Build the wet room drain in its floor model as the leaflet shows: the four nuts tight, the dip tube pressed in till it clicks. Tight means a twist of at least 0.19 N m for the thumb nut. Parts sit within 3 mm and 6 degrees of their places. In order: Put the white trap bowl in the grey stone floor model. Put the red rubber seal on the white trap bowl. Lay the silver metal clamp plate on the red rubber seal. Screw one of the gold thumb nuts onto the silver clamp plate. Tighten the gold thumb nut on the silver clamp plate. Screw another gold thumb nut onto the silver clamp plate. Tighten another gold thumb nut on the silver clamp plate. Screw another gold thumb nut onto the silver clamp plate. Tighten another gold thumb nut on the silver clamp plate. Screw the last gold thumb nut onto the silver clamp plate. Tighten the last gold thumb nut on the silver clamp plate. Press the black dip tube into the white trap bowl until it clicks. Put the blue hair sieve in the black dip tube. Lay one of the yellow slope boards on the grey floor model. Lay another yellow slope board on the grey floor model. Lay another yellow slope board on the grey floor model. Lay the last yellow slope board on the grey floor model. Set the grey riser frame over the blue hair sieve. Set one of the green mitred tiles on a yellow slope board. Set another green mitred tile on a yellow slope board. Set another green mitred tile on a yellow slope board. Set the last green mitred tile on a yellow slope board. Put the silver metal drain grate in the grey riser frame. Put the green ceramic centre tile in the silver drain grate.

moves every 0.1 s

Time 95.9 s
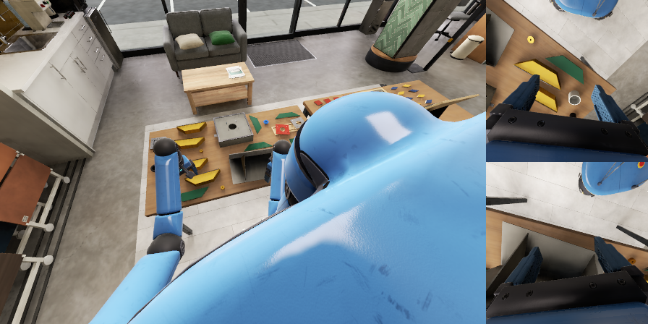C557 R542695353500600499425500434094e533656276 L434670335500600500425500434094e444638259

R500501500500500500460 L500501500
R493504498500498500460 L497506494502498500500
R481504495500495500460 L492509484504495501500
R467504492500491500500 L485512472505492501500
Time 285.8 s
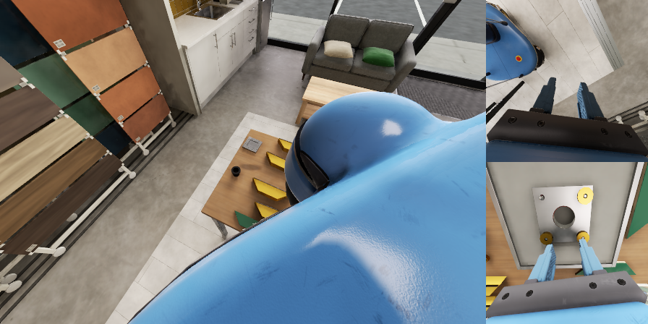C557 R632689345501600501598499479044e567646300 L390710155500600500405500468040e452656206

R463509505499457500500
R462510505500457501500
R462510505500457501500
R462510505500457500500
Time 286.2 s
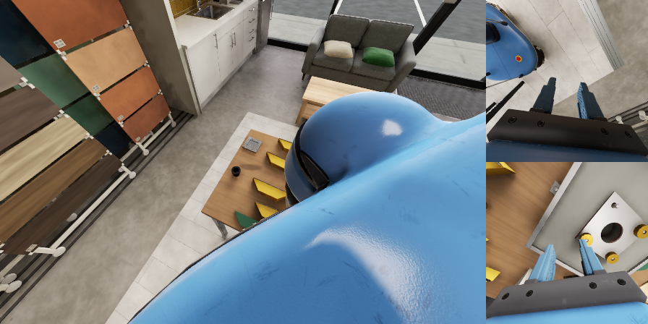C557 R616692347501600500590499544044e556651296 L390710155500600500405500468040e452656206

R463510504500457500500
R462510505500457501500
R463510506500457501500
R463510506499457500500
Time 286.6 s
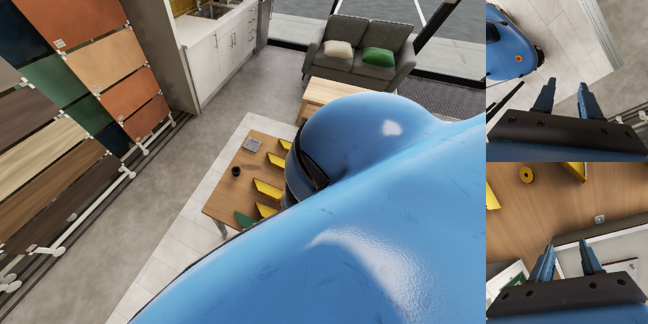C557 R601694349500600501550499586044e546654291 L390710155500600500405500468040e452656206

R463510505500457500500
R463509505500457501500
R463509506500457501500
R463510506500457501500
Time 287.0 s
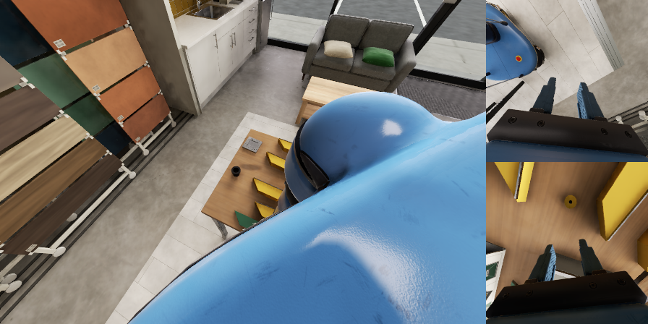C557 R582697352500600500478500597044e539655286 L390710155500600500405500468040e452656206

R465510505500460500500
R469510504500465500500
R476513502500472501500
R484516502500480501500
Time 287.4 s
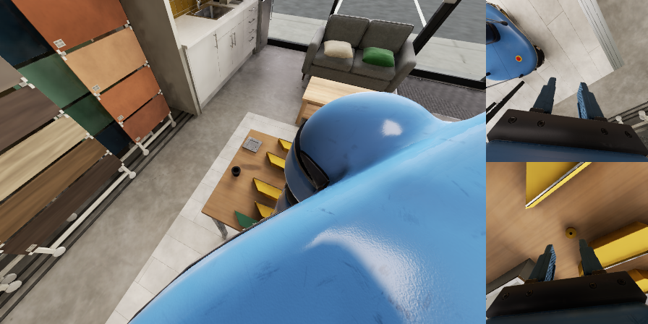C557 R568700354500600500430500572044e535656282 L391710155500600500405500468040e452656206

R491518502500489500500
R496518501500496500500
R499512500
R500506500
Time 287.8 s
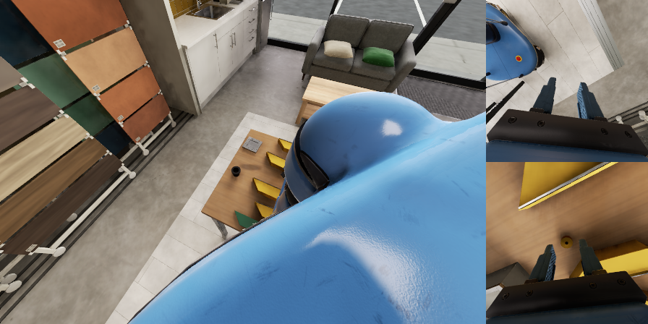C557 R566706354500600500423500564044e535656281 L390710155500600500405500468040e452656206

hold
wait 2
R500514500
R500523500
R501522500
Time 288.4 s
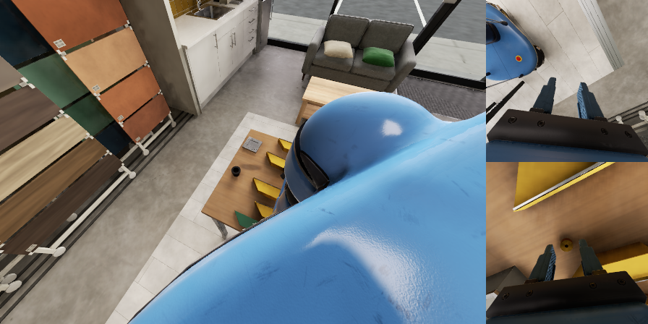C557 R566709354500600500424500564044e534656281 L390710155500600500405500468040e452656206

R501518500
R500512500
hold
hold
R500503500500500500460
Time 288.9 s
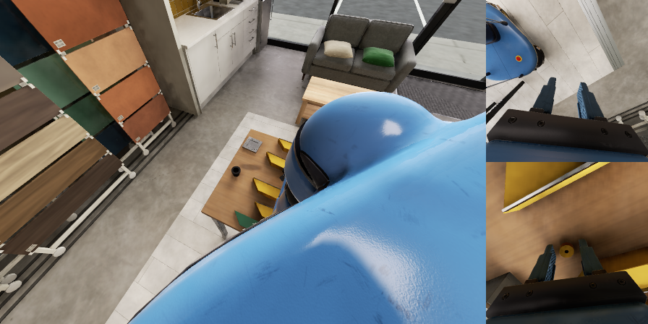C557 R566714354500600500424500564044e534656281 L390710155500600500405500468040e452656206

R500503500500500500460
R500504500500500500460
hold
R500504500500500500466
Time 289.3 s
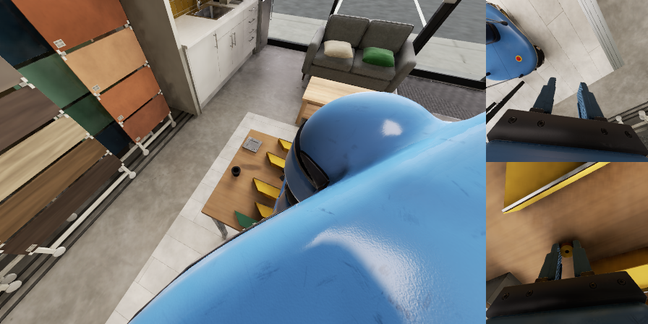C557 R566714354500600500424500564022e534656281 L390710155500600500405500468040e452656206

hold
R500501500
R500491500
R501480500
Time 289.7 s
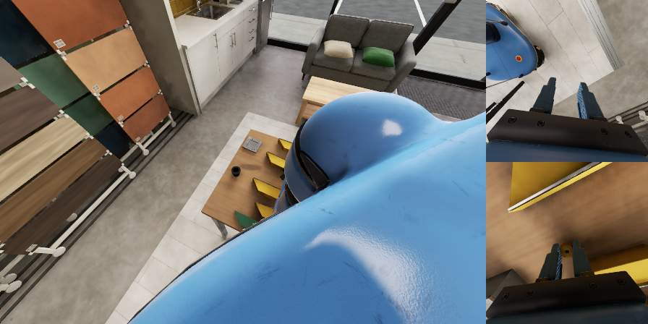C557 R566710354500600500424500564022e534656280 L390710155500600500405500468040e452656206

R501480500
R500486500
R499494500
hold
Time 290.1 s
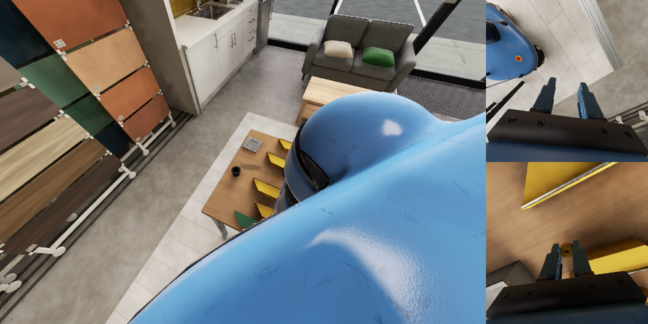C557 R566703354500600500424500564022e535656281 L390710155500600500405500468040e452656206

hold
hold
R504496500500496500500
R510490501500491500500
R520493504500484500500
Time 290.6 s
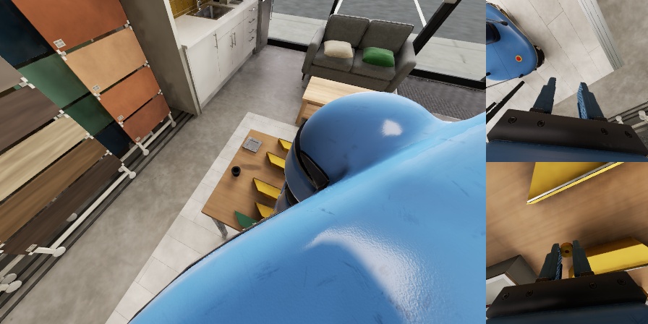C557 R567701354500600500421500561022e535656282 L390710155500600500405500468040e452656206

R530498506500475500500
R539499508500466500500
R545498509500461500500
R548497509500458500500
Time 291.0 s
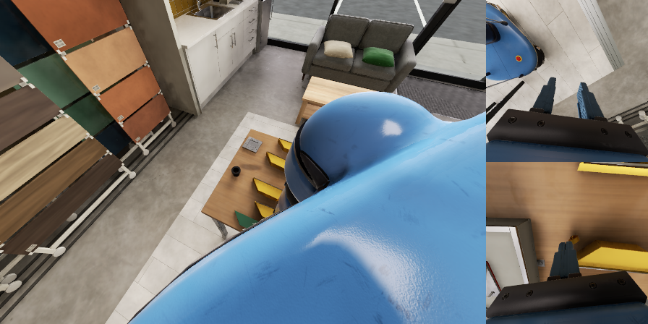C557 R584698357499600500401499514000e542654291 L390710155500600500405500468040e452656206

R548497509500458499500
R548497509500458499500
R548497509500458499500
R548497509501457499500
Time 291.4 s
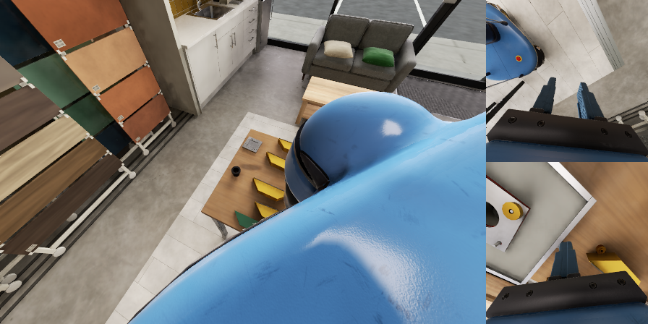C557 R606695362499600500412499452000e555649302 L390710155500600500405500468040e452656206

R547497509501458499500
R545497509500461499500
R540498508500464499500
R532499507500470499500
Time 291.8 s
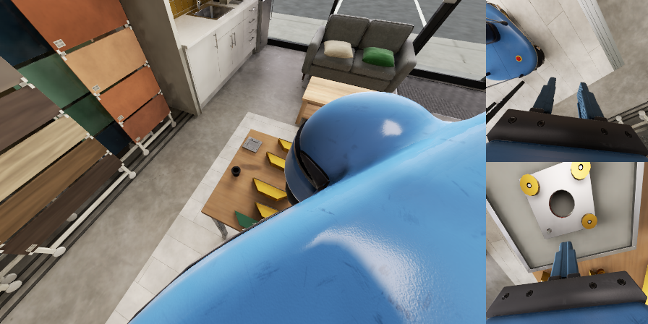C557 R626692365500600500455500410000e568641310 L390710155500600500405500468040e452656206

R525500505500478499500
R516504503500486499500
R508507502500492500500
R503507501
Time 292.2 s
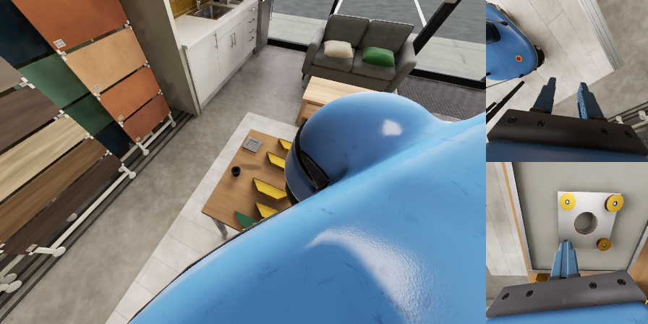C557 R634692367500600499479499402000e574637314 L390710155500600500405500468040e452656206

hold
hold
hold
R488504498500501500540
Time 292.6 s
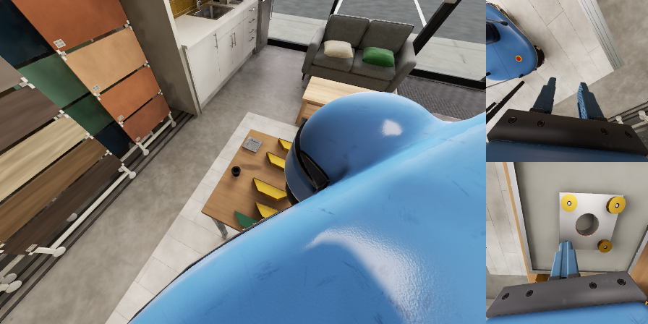C557 R634692367500600500479500402000e574637314 L390710155500600500405500468040e452656206

R474504495500502500540
R462505493500504500540
R453505491500505500540
R449505491500505500526
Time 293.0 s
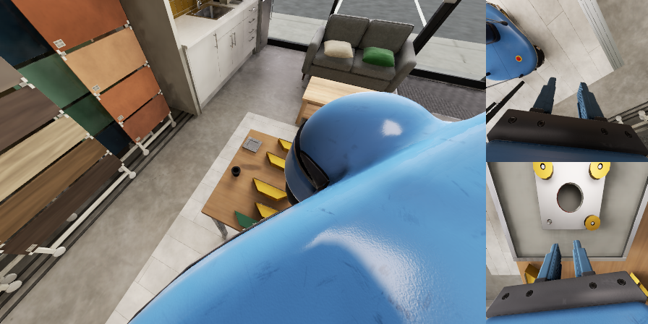C557 R621693365500600500475500403025e563645307 L390710155500600500405500468040e452656206

R447505491500506500500
R446505491500506500500
R446506492500505501500
R446506492500505501500
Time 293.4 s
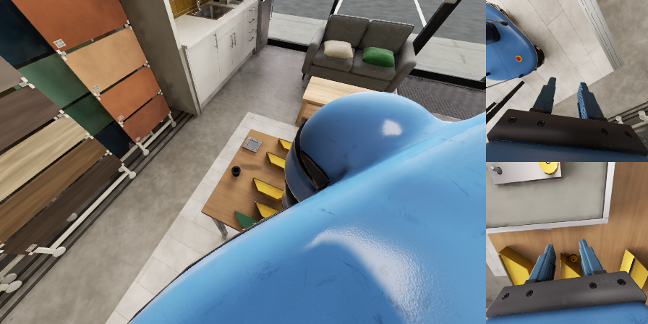C557 R594693360501600500466500406043e548652297 L390710155500600500405500468040e452656206

R448506492500505501500
R455505492500505501500
R463505494500504501500
R474506496
